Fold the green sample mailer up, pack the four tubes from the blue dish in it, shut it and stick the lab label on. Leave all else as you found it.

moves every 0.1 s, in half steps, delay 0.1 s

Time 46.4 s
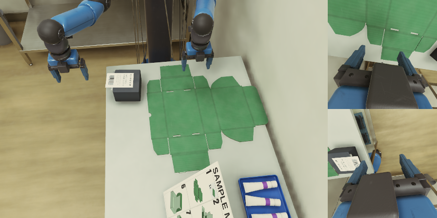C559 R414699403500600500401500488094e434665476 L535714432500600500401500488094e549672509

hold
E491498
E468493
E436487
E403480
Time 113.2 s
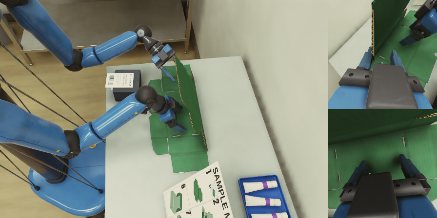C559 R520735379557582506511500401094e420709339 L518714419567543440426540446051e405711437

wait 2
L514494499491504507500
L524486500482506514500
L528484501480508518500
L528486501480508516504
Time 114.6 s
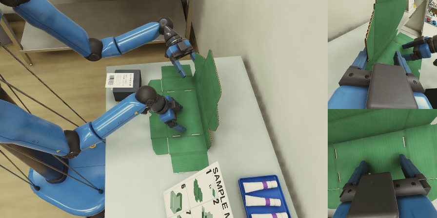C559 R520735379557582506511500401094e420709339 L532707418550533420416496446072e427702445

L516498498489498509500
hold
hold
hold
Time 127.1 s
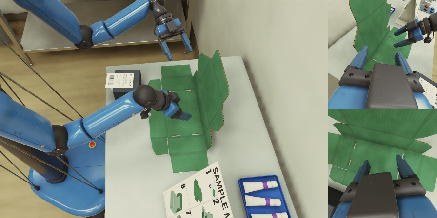C559 R521717380556578528552493415071e416691334 L517688423543550425412506453077e420685445

R504508502493470505496 L474518479529510491496
R504508500493470505500 L476518479531510491500
R502510500493470507495 L476518479531510489495
R504508500493470505500 L476518479529510489505
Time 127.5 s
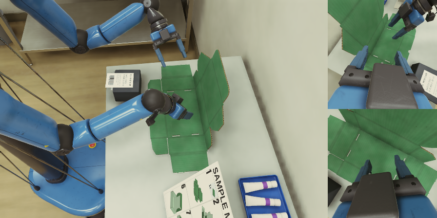C559 R521719380543582536573492432062e422689335 L511693418542565436410524465075e415688440

R502508502493470505496 L474518479529512491500
R502508500493470505500 L474516479529512491500
R502508498493468505495 L476516481529510491500
R502508500493468505500 L476516481529510491500
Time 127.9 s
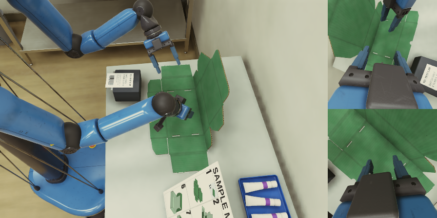C559 R522721380533585540585492448053e427687335 L506696414542573447409536478072e412689437

R504508500493470505496 L476518479529510493495
R502510498493470505500 L479526474528504503500
R500510498493470505495 L483530470525496511493
R502508498491470505500 L485532468523494514500
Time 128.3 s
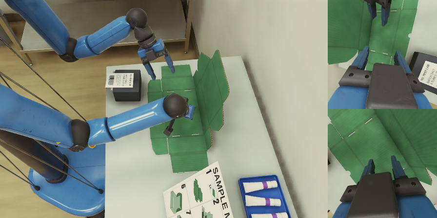C559 R523723380519589542595493471044e434684336 L501701409541583462409540490072e407691433

R502508500491470505496 L485532468522492516500
R502508498493470505500 L485532468524492519500
R502508498493470505495 L483530468524494519490
R502508498493470505500 L481532468522494516500
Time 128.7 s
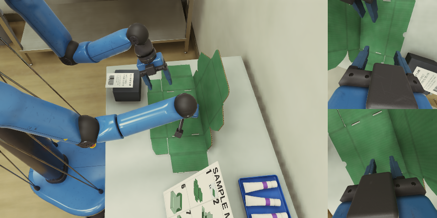C559 R523725380506591540600496494035e442679337 L498708402531593480405530491069e409690428

R502508498493472505500 L481532468522492516497
R506514499496484504500 L483530468522492516500
R508520499 L485530472520494516500
R510522499 L488536483513498513500
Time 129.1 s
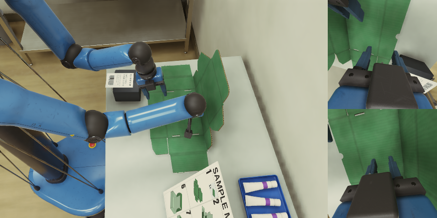C559 R524728380496593537599500510035e449674339 L494715395520598498402520490060e413688422

R512522501 L491540491503500510500
R512522503 L494540497499500508500
R510522503 L496540500499500508500
R506514501 L496540500497500508500
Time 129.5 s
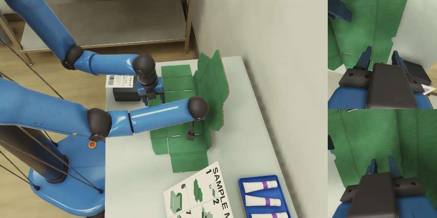C559 R527734380496593537599500510035e452672339 L492726393511599502401511490060e414687420

L496536498497500508500
L496522500499500506500
L498506500
hold
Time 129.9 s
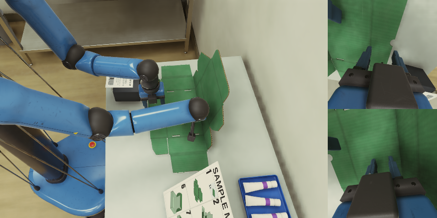C559 R527734380497593537600500510035e452671339 L492731393507600501401507490060e415687420

hold
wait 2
R500504500
R500510500
R500512500
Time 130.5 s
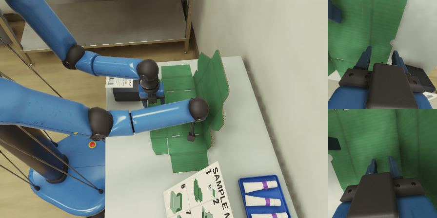C559 R527735380497593537600500510035e452671340 L492731393507600501401507490060e415687420

R500514500
R500520500
R500522500
R500524500
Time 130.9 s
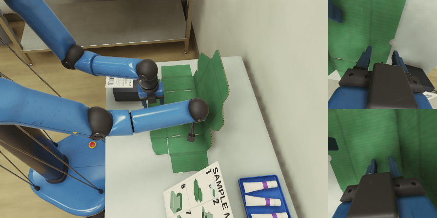C559 R527735380497593537600499510035e453670340 L491730393507600501401507490060e414687420

hold
R500526500
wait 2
L506510499
L506516499500500500500
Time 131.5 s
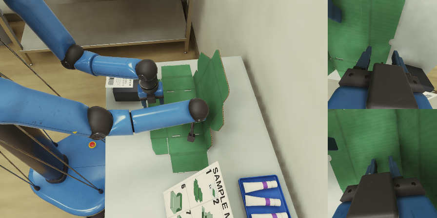C559 R527735380497593537600499510035e453670340 L491731393507600501401507490060e414687420

L506518499
L506518499500498498500
L506516501
L506514501
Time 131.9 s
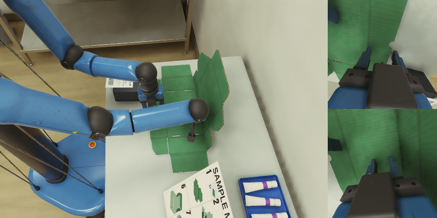C559 R527735380497593537600500510035e453670340 L491734392508600501401509489060e414688420

L506512501
L506510501
hold
L506504501
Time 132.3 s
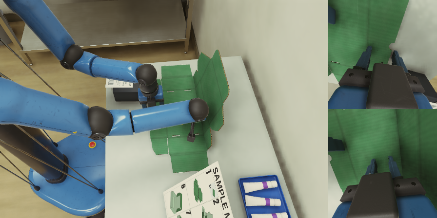C559 R527735380497593537600499510035e453670340 L491736392508600501401509489060e413688421

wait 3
L508504501500500504500
L510506501499500506500
L512506501
L510504501500500502500
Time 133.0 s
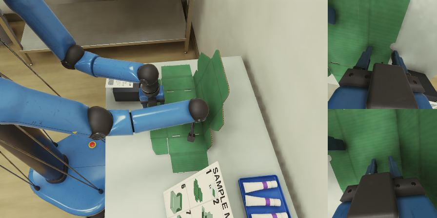C559 R527735380497593537600500510035e453670340 L492736392506600501401506489060e415687420

L512504501
L512504499
L512504499
L512504501
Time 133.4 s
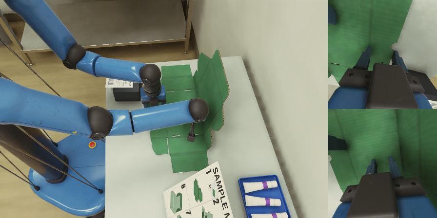C559 R527735380497593537600499510035e453670340 L493736393505600501401505489061e417686420

hold
L512504501
R500528500
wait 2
L514502501
L516500502
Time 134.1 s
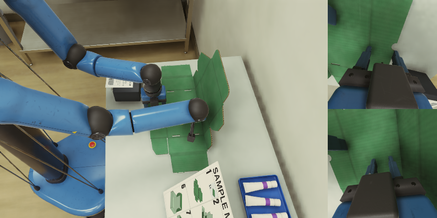C559 R527735380497593537600499510035e453670340 L493736393504600501401504490061e417686420

hold
L514498499
L514494499
L514490499
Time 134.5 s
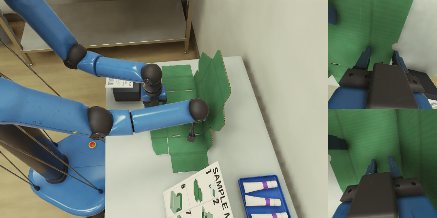C559 R528735380497593537600499510035e453670340 L493736393504600501401504490061e417686420

L514488499
L516486500
L516484500
L516482500
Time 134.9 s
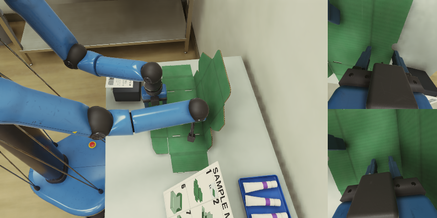C559 R528735380497593537600499509035e453670340 L494733393504600501401504490061e418686420

L518482500
L520480500
L520480500
L522482500
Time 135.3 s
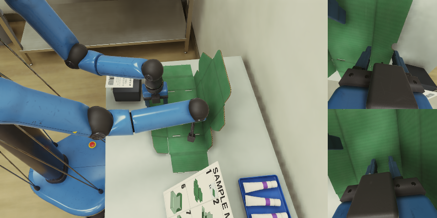C559 R528735380497593537600499509035e453670340 L495729393504600501401504490061e420685419

L524484499
L524484499
L526486501
L520490504
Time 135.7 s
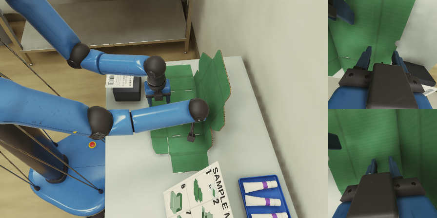C559 R528735380497593537600499509035e453670340 L498725393505600501401505490060e423683418

L512494503
L506500501
hold
hold
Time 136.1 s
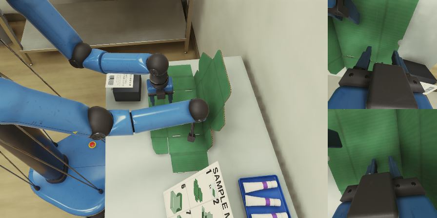C559 R528735380497593537600499509035e453670340 L499724393506600501401506489060e424683418

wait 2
L508506499
L510506499
L510504499
hold
